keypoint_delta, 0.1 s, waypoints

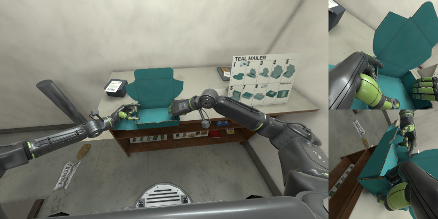R 71 494 395, -4 90 43, -100 0 -8, 10, tips 15 35 124, 22 60 125, 4 61 125, -13 60 121, -28 57 109. L -144 467 392, 98 17 8, 8 1 -100, 55, tips 20 1 125, 17 -94 126, 6 -44 73, -10 -40 65, -21 -40 58. Base. Head -4 49. Camera 1351, 0 75 66, 100 0 0

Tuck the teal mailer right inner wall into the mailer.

R502511482487474539507474541t500507498i500495499m500499500r500501500l500499499 L499504500501500494500502503t495500500i498498499m500500500r500500500l500500500 B500500500 E497499
